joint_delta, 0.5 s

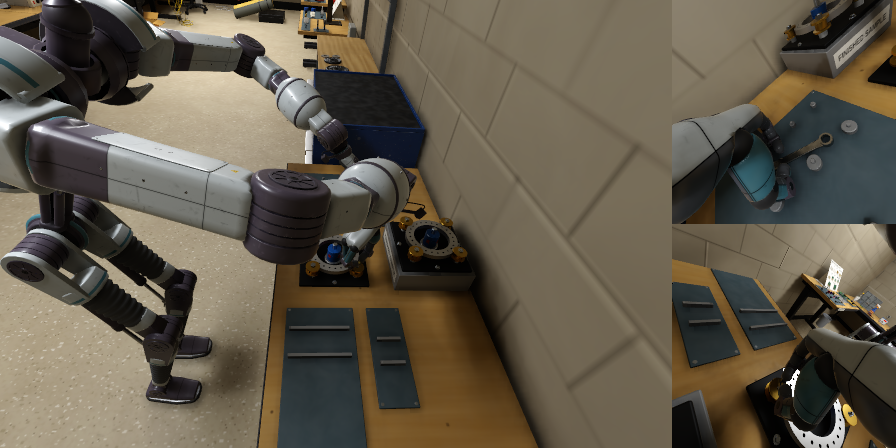R joints 107 19 -108 75 103 -105 -159, 694 -95 862, 0 -1 -100, -81 -58 1, 0, tips 24 43 134, 28 70 136, 9 56 79. L joints 91 59 -93 101 47 -41 46, 735 285 806, 0 0 -100, -96 26 0, 10, tips 24 -37 133, 26 -80 135, 8 -54 93. Torso joints 483. Base. Camera 548 -707 1554, 9 74 -66, 100 -5 8

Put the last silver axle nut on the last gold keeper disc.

R500500500500500500500501t502509496i502491495m500500500 L500500500500500500500490t499495500i501510500m501500500 B500500500
